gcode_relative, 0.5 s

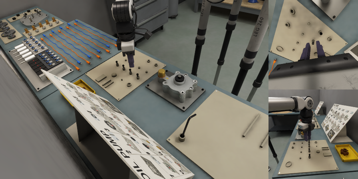R 665 -48 69, 0 0 -100, 50 87 0, 21. Base. Camera 923 521 527, -28 -65 -71, -85 51 -13

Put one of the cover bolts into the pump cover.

G91 G1 X6.1 Y-8.3 Z-22.0
